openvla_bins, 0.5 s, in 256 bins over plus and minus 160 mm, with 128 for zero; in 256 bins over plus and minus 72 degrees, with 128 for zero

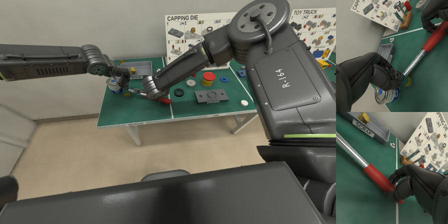R -40 -73 599, 0 55 84, 23 -82 53, 23, tips 13 21 104, 20 57 105, 6 57 105, -9 36 47, -18 35 42. L -214 -142 567, -16 52 84, -44 73 -53, 18, tips 13 -17 104, 13 -58 106, 5 -37 53, -8 -37 47, -18 -35 43. Base. Camera 492, 0 -55 -84

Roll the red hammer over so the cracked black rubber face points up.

128 128 128 128 128 128 25 128 128 128 128 128 128 128 128 128 128 128 128 128 128 128 128 127 128 131 117 110 10 128 128 128 128 128 128 128 128 128 128 128 128 128 128 128 128 128 128
